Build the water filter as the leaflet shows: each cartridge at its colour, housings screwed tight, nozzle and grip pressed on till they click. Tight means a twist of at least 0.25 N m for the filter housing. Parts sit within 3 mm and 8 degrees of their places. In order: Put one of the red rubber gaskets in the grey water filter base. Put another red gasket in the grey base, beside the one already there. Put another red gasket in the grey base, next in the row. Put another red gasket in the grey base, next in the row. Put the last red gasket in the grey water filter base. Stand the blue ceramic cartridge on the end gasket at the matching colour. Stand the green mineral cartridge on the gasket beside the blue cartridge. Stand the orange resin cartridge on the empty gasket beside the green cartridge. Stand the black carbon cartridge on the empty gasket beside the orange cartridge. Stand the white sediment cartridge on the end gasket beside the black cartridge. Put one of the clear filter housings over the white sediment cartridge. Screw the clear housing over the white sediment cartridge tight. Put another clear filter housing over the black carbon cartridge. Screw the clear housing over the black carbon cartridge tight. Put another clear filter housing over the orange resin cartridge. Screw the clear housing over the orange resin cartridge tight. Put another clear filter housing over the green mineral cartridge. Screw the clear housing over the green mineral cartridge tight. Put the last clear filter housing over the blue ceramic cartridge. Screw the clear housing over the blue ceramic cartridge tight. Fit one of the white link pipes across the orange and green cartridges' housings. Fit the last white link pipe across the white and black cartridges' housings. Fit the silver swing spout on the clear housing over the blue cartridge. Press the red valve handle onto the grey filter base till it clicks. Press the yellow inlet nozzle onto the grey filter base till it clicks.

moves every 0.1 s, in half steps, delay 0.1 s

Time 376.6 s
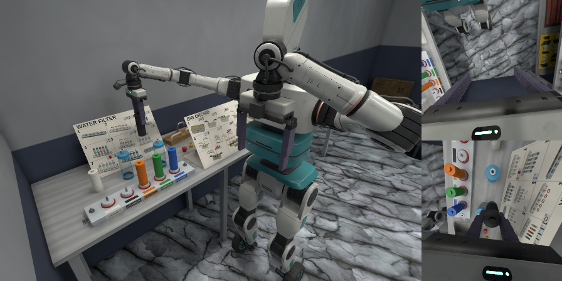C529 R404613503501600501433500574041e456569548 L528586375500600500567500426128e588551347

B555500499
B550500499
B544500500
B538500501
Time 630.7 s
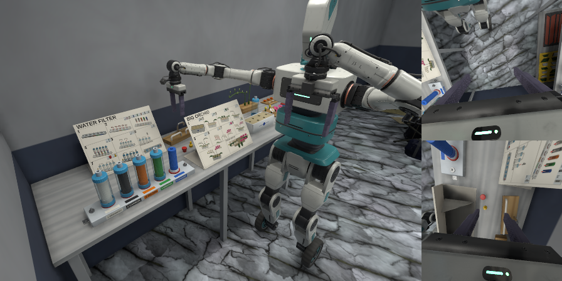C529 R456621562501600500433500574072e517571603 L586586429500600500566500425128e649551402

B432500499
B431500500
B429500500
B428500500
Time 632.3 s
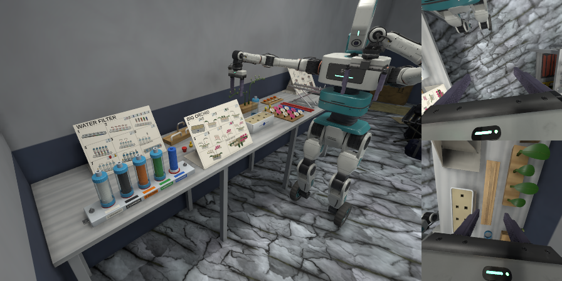C529 R550621646501600500433500574072e611571686 L680586512500600500566500425128e742551485

B443500500
B446500500
B450500500
B454500500
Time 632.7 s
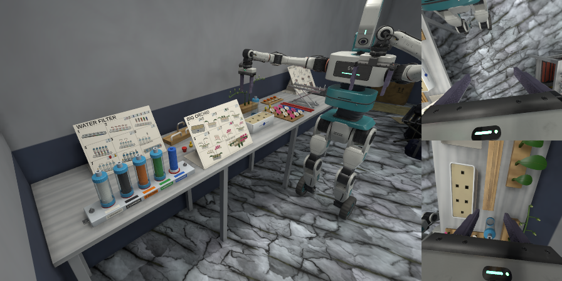C529 R568621662501600500433500575072e630571702 L698586528500600500566500425128e760551501

B457500499
B461500499
B466500500
B470500500
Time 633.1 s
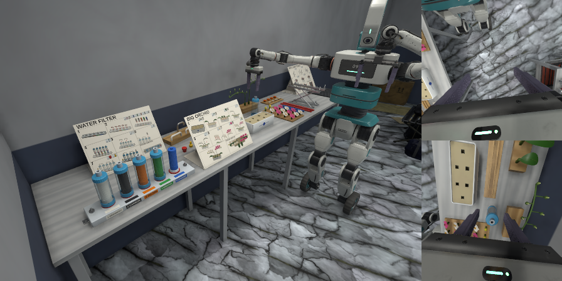C529 R581621674501600500433500575072e643571714 L711586540500600500565500424128e773551512

B474500500
B478500500
B483500500
B488500500
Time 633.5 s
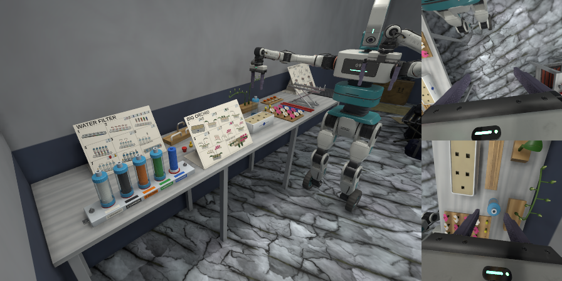C529 R589621680501600500433500575072e651571720 L719586546500600500565500424128e781551519

B493500500
hold
hold
hold
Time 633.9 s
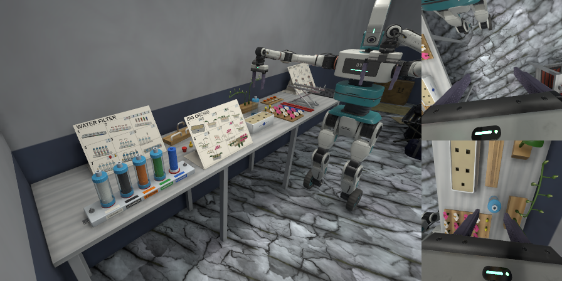C529 R590621681501600500433500575072e652571721 L720586547500600500565500424128e782551520

hold
hold
hold
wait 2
R497518504500500500504
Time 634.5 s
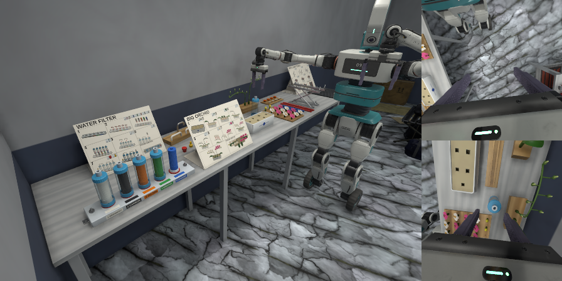C529 R590621681501600500433500575072e652571721 L720586547500600500565500424128e782551520

R493538507
R491554509500498500500
R491560507
R493564505
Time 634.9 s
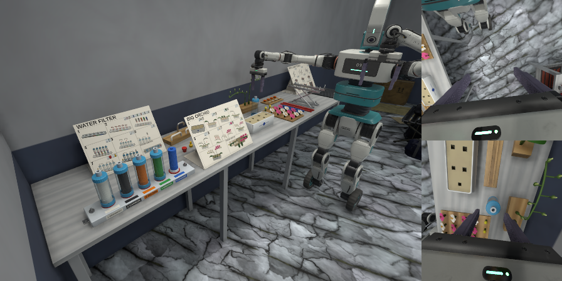C529 R588630683501600500433500574075e652573722 L720586547500600500565500424128e782551520

R496566502
R498560502
R500550500
R500538500
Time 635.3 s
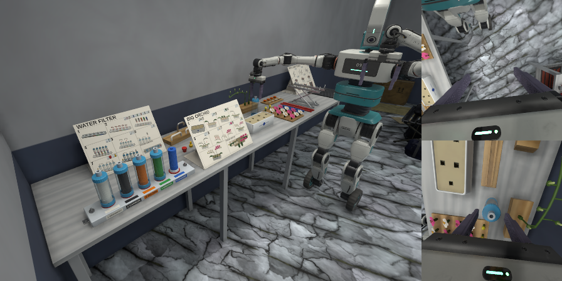C529 R588644683501600500433500574076e652576722 L720586547500600500565500424128e782551520

R500526498
R500512498
R500504500
hold
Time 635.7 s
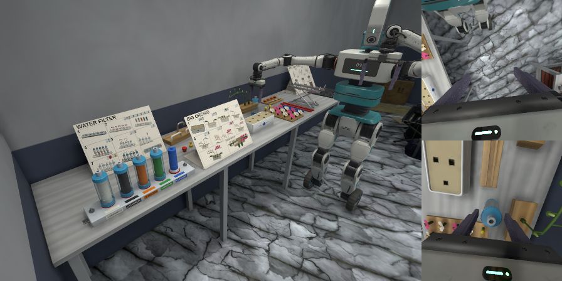C529 R588649683501600500433500574076e652577722 L720586547500600500565500424128e782551520

hold
R500500500500500500460
R500500500500500500460
R500500500500500500460
hold
R500500500500500500460
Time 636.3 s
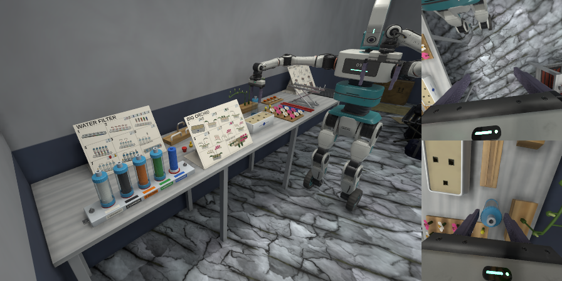C529 R588649683500600500433500574056e652577722 L720586547500600500565500424128e782551520

R500500500500500500460
R500500500500500500490
R500500500500500500490
R500500500500500500490
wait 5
R500480500
R500460500
R502444498
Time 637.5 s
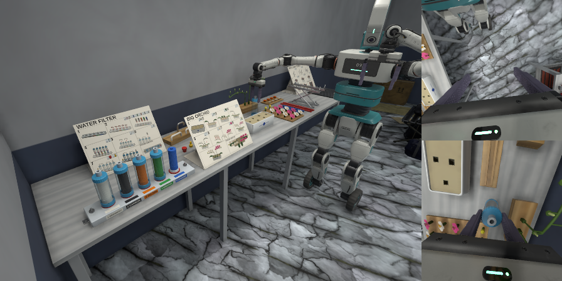C529 R588646683500600500433500574056e653576722 L720586547500600500565500424128e782551520

R502434498
R505426495
R512422486
R525426471
